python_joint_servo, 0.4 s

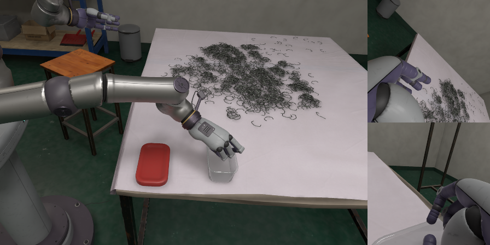R joints -6 78 26 104 -47 -78, 832 -207 58, 50 0 -87, 49 -82 28, 0, tips 17 35 114, 24 66 114, 5 33 87, -11 28 79. L joints -18 10 133 68 -66 50, 478 317 294, 99 0 -17, 6 -94 34, 106, tips 17 12 136, 28 -115 137, 5 -116 138, -18 -116 134. Camera 592 -748 635, 13 77 -63, 99 -13 5
right.servo_j([-0.105, 1.354, 0.448, 1.811, -0.823, -1.356])
right.gripper.move(0.000)
right.move_thumb(0.017, 0.035, 0.114)
right.move_index(0.024, 0.066, 0.114)
right.move_middle(0.005, 0.033, 0.087)
right.move_ring(-0.011, 0.028, 0.079)
left.servo_j([-0.318, 0.177, 2.320, 1.193, -1.153, 0.873])
left.gripper.move(0.106)
left.move_thumb(0.017, 0.012, 0.136)
left.move_index(0.028, -0.115, 0.137)
left.move_middle(0.005, -0.116, 0.138)
left.move_ring(-0.018, -0.116, 0.134)

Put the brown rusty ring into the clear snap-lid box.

right.servo_j([-0.113, 1.344, 0.451, 1.818, -0.831, -1.363])
right.move_thumb(0.017, 0.035, 0.113)
right.move_index(0.024, 0.067, 0.114)
right.move_middle(0.005, 0.036, 0.098)
right.move_ring(-0.011, 0.030, 0.087)
